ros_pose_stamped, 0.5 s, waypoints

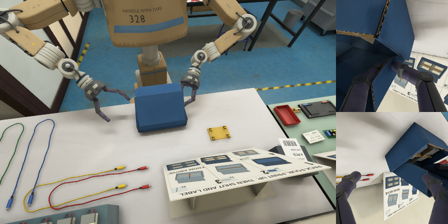R 436 -244 110, 53 57 -63, -45 82 36, 112, tips 0 -64 146, 0 64 147. L 480 50 90, 70 -55 -45, 46 83 -31, 0, tips 0 6 145, 0 -8 147. Base. Camera 866 -140 659, -53 16 -83, 28 96 1
right_pose: {position: {x: 0.4357, y: -0.2444, z: 0.1099}, orientation: {x: -0.154, y: 0.890, z: 0.259, w: 0.342}}
right_gripper: {position: 0.1115}
right_thumb: {thumb_x: 0.0000, thumb_y: -0.0644, thumb_z: 0.1461}
right_index: {index_x: 0.0000, index_y: 0.0637, index_z: 0.1470}
left_pose: {position: {x: 0.4796, y: 0.0500, z: 0.0896}, orientation: {x: 0.132, y: 0.841, z: -0.258, w: 0.456}}
left_gripper: {position: 0.0000}
left_thumb: {thumb_x: 0.0000, thumb_y: 0.0056, thumb_z: 0.1449}
left_index: {index_x: 0.0000, index_y: -0.0084, index_z: 0.1471}
base: {forward: 0.0000, left: 0.0000, turn_left: 0.000}

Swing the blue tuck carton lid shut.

right_pose: {position: {x: 0.5154, y: -0.1930, z: 0.1571}, orientation: {x: -0.252, y: 0.906, z: 0.304, w: 0.151}}
right_gripper: {position: 0.1117}
right_thumb: {thumb_x: 0.0000, thumb_y: -0.0653, thumb_z: 0.1464}
right_index: {index_x: 0.0000, index_y: 0.0639, index_z: 0.1470}
left_pose: {position: {x: 0.4807, y: 0.0490, z: 0.0858}, orientation: {x: 0.136, y: 0.842, z: -0.259, w: 0.454}}
left_thumb: {thumb_x: 0.0000, thumb_y: -0.0036, thumb_z: 0.1413}
left_index: {index_x: 0.0000, index_y: 0.0176, index_z: 0.1311}
base: {forward: -0.0001, left: 0.0000, turn_left: -0.001}
